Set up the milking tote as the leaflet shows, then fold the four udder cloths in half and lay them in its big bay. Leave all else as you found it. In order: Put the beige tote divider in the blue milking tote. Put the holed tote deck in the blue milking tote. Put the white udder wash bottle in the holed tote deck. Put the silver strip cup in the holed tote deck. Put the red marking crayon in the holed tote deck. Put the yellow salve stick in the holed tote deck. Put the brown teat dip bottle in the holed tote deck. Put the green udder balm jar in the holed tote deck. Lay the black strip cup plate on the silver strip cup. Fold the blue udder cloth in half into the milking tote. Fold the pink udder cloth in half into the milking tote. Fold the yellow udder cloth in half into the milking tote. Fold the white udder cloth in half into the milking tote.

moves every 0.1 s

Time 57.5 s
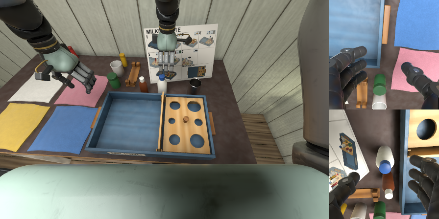C558 R503587369500600500495500400079t500451645i523548647m500548647r477548647e552499310 L420581330498600499400498506055t500537645i523465647m500464647r477465647e377499272 E500558

hold
L502498499
R502499499
L502499499
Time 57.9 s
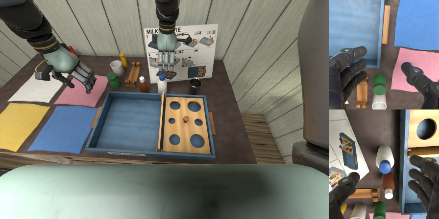C558 R503587369500600500495500400079t500451645i523548647m500548647r477548647e552499310 L420581330498600499400498506055t500537645i523465647m500464647r477465647e378499272 E500558

hold
hold
R497506499
R493513499
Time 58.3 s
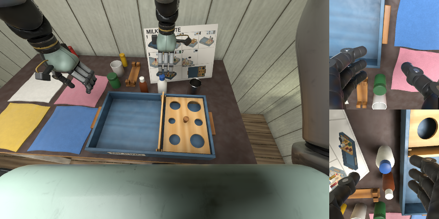C558 R502589369500600500495500400079t500451645i523548647m500548647r477548647e552500310 L420581331498600499400498506055t500537645i523465647m500464647r477465647e378499272 E500558

R488524499
R486530499t500501500i500499500m500499500r500499500
R490531498t500504500i500498500m500498500r500498500
R497526498t500501500
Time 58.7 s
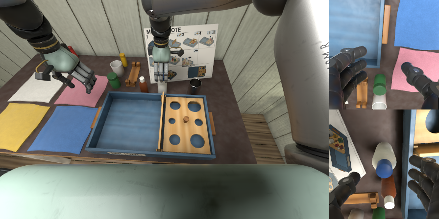C558 R498601369500600500495500400077t500452645i523547647m500547647r477547647e549507314 L420581330498600499400498506055t500537645i523465647m500464647r477465647e378499272 E500558

R500526497t500503500i500498500m500498500r500498500
R502525498t500509500i500495500m500495500r500495500
R502525498t500501500i500498500m500498500r500498500e498513506
R501523499t500504500i500497500m500497500r500497500
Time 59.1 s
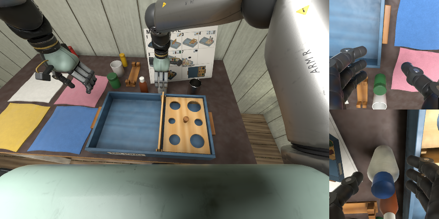C558 R498613369500600500495500400070t500456645i523543647m500544647r477544647e549513317 L420581330498600499400498506055t500537645i523465647m500464647r477465647e378499272 E500558

R501518499t500498500i500501500m500501500r500501500
R501512499
R501505499i500501500m500501500r500501500
hold
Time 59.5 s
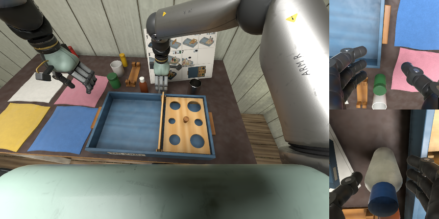C558 R498618369500600500495500400071t500455645i523544647m500544647r477544647e549516318 L420581330498600499400498506055t500537645i523465647m500464647r477465647e378499272 E500558

hold
Rt500501500i500498500m500498500r500498500
Rt500505500i500495500m500495500r500495500
hold
Ri500495500m500495500r500495500
Rt500505500i500495500m500495500r500495500
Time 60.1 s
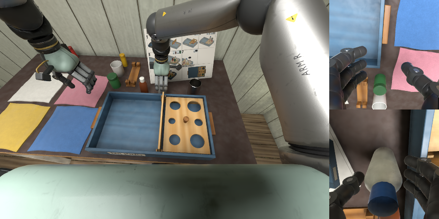C558 R498617369500600500495500400063t500459645i523539647m500539647r477539647e549516318 L420581330498600499400498506055t500537645i523465647m500464647r477465647e378499272 E500558

Rt500505500i500495500m500495500r500495500
Rt500505500i500495500m500495500r500495500
Rt500505500i500495500m500495500r500495500
Rt500505500i500495500m500495500r500495500
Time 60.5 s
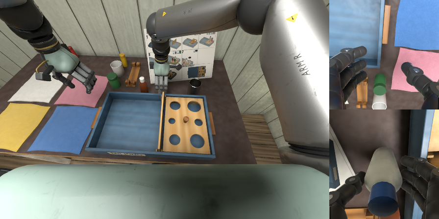C558 R498617369500600500495500400053t500463645i523534647m500534647r477534647e549516318 L420581330498600499400498506055t500537645i523465647m500464647r477465647e378499272 E500558

Rt500500499i500495500m500495500r500495500
Ri500495500m500500499r500495500
Rt500499500i500495500m500501500r500495500
Ri500495500r500495500
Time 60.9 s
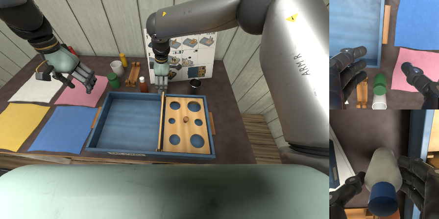C558 R498617369500600500495500400053t500463645i523528647m500533646r477528647e549516318 L420581330498600499400498506055t500537645i523465647m500464647r477465647e378499272 E500558

Ri500495500r500495500
Ri500495500r500495500
Ri500495500r500495500
R501496499i500499500r500495500
